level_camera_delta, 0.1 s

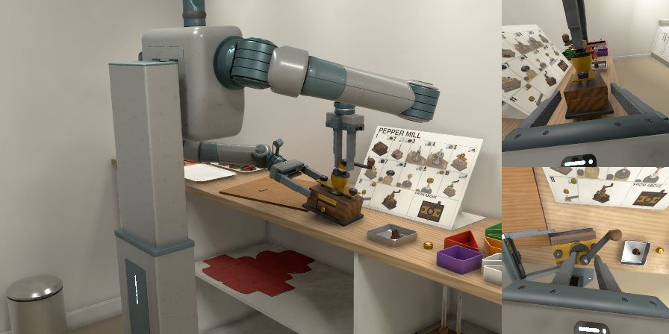R 283 419 1843, -1 100 1, 54 2 -84, 45. L 210 513 1917, 71 32 -62, -66 1 -75, 123. Base. Camera 607, -1 22 98, 100 3 0

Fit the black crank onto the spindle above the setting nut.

R504502496498500499499 L517509486500499500499 B500500500
